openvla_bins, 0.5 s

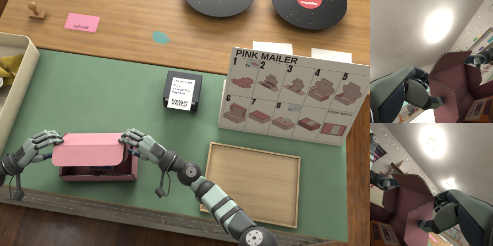R -170 66 1006, -83 -12 54, -32 -69 -65, 39, tips 12 14 104, 18 65 106, 3 65 105, -11 66 102. L -369 69 1002, 81 -16 57, -31 70 64, 39, tips 12 -14 105, 17 -66 105, 4 -65 106, -11 -66 102. Base. Camera 1100, 1 -38 -92

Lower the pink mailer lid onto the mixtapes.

128 135 133 122 127 130 120 128 128 128 128 128 128 128 128 128 128 128 128 128 136 134 123 129 128 124 129 129 128 128 128 128 128 128 128 128 128 128 128 128 128
